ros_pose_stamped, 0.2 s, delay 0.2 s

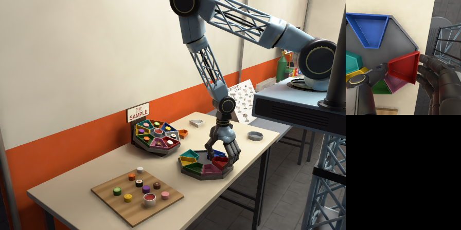R 378 37 62, -3 -1 -100, -100 -3 3, 70, tips 0 -49 176, 30 44 178, 0 44 178, -30 45 178. Camera -190 1100 717, 59 -73 -34, -77 -64 1
pose: {position: {x: 0.3781, y: 0.0372, z: 0.0624}, orientation: {x: 0.717, y: -0.697, z: -0.009, w: 0.013}}
gripper: {position: 0.0697}
thumb: {thumb_x: 0.0000, thumb_y: -0.0486, thumb_z: 0.1756}
index: {index_x: 0.0303, index_y: 0.0444, index_z: 0.1777}
middle: {middle_x: 0.0000, middle_y: 0.0445, middle_z: 0.1778}
ring: {ring_x: -0.0303, ring_y: 0.0445, ring_z: 0.1778}

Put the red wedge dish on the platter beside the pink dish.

pose: {position: {x: 0.3776, y: 0.0376, z: 0.0494}, orientation: {x: 0.719, y: -0.695, z: -0.010, w: 0.010}}
gripper: {position: 0.0548}
thumb: {thumb_x: 0.0000, thumb_y: -0.0374, thumb_z: 0.1740}
index: {index_x: 0.0303, index_y: 0.0378, index_z: 0.1769}
middle: {middle_x: 0.0000, middle_y: 0.0378, middle_z: 0.1770}
ring: {ring_x: -0.0303, ring_y: 0.0379, ring_z: 0.1770}
